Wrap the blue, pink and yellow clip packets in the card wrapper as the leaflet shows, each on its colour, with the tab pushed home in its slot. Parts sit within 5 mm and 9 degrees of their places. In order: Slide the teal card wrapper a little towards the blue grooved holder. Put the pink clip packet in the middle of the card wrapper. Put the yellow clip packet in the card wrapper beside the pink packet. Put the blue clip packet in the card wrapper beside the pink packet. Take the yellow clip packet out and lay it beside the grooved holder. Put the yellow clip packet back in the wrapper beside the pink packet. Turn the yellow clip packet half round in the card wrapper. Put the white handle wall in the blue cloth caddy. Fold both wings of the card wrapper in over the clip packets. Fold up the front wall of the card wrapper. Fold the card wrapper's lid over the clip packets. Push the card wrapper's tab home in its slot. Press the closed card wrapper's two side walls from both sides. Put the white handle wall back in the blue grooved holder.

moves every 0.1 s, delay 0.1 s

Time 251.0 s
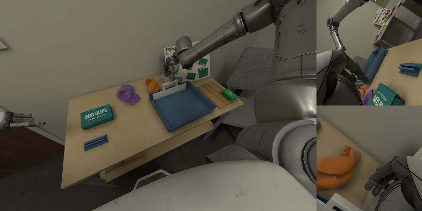C551 R519612409508599486457516589058t513514634i525589635m507588635r489589631e587508346 L357613315540582540409542506050t511494634i516404635m507453580r489456571e347536235

R502499500t500499500
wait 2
R501499499
hold
R501501499t501503500i500497500m500497500r500497500
R501504498t501505500i500495500m500495500r500495500e500508503
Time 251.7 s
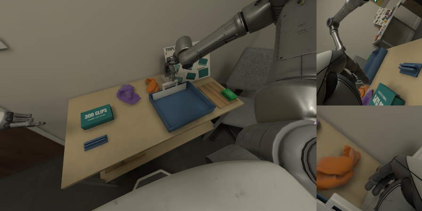C551 R519612409508599486457516589059t513514634i525589635m507588635r489589631e587508346 L357613315540582540409542506050t511494634i516404635m507453580r489456571e347536235

R501508498i500495500m500495500r500495500e503514505
R501512498499500500500t501504500i500495500m500495500r500495500e505519506
R501513498t501504500i500495500m500495500r500495500e505519506
R502512497e504517505
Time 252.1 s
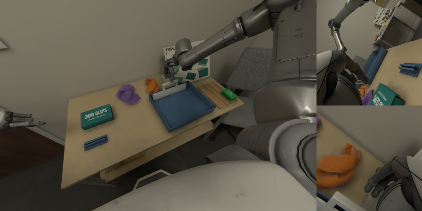C551 R519617408508599485457517589045t514520634i525581635m506581635r489581631e589514348 L357613315540582540409542505050t511494634i516404635m507453580r489456571e347536235

R502510497t500501500m500499500e503515504
R501509497t500507499i500496499m500498499e503514503
R501509498t500501500i500499500m500500501e502513503
R501508498t500502500i500498500m500499500e502512503
